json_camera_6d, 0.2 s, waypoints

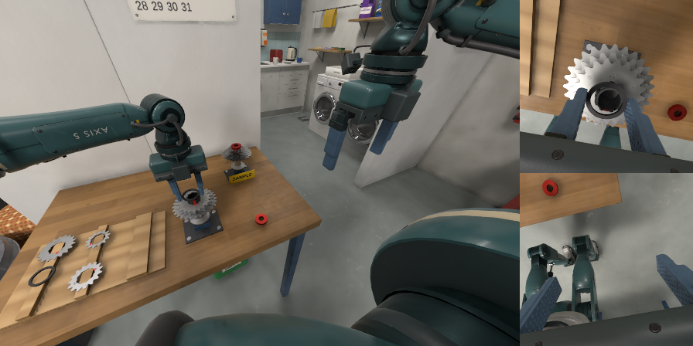R 174 -35 317, 0 79 62, 91 -26 33, 110. L -183 52 455, 0 79 61, 91 -26 33, 44. Base. Camera 467, 0 -79 -62
{"right": {"position": [0.174, -0.035, 0.317], "rotation": [-0.423, -0.559, 0.714, 0.906, -0.261, 0.333], "gripper": 0.110}, "left": {"position": [-0.183, 0.052, 0.455], "rotation": [-0.421, -0.557, 0.716, 0.907, -0.258, 0.332], "gripper": 0.044}, "base": [0.000, 0.000, 0.000]}

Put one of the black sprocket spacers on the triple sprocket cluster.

{"right": {"position": [0.174, -0.035, 0.317], "rotation": [-0.423, -0.559, 0.714, 0.906, -0.261, 0.333], "gripper": 0.110}, "left": {"position": [-0.181, 0.052, 0.455], "rotation": [-0.418, -0.556, 0.719, 0.909, -0.254, 0.331], "gripper": 0.039}, "base": [0.000, 0.000, 0.000]}
